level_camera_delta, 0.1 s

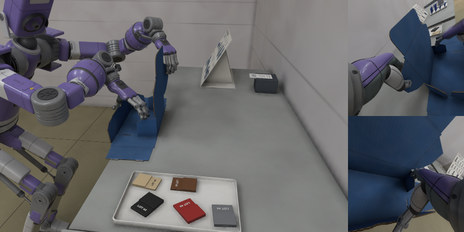R -164 455 1012, 5 100 -3, 82 -6 -56, 96, tips 15 -36 106, 21 130 107, 4 131 109, -12 131 104. L -31 343 1220, 7 99 -12, -57 14 81, 7, tips 18 -36 123, 21 -58 125, 4 -57 124, -13 -56 122. Base. Camera 1300, 0 41 91, 100 -1 0

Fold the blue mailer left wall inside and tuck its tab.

R501506500501500502500t500501501i500500500m501493504r500500500 L497501508500477500499t499500500i500501500m500500500r500500500 B500500500
